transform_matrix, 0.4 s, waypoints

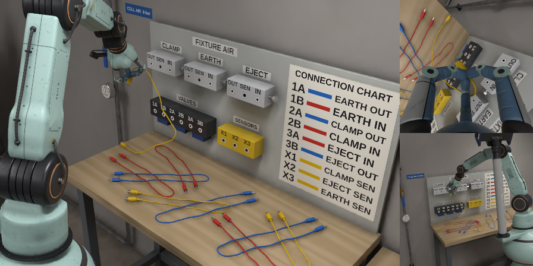R 507 320 339, 49 29 -82, 84 7 53, 2, tips 0 -8 131, 7 3 133, -10 4 132. Base. Camera -397 -860 880, 64 61 -46, 69 -72 0
matrix: -0.211 0.844 0.493 0.507 0.955 0.069 0.289 0.320 0.210 0.531 -0.821 0.339; gripper: 0.002; thumb: 0.000 -0.008 0.131; index: 0.007 0.003 0.133; middle: -0.010 0.004 0.132
base: 0.000 0.000 0.000

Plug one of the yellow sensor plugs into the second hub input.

matrix: -0.601 0.570 0.560 0.502 0.724 0.685 0.080 0.255 -0.338 0.454 -0.825 0.314; gripper: 0.000; thumb: 0.000 -0.004 0.128; index: -0.002 -0.001 0.125; middle: -0.001 0.000 0.126
base: -0.001 0.000 0.000
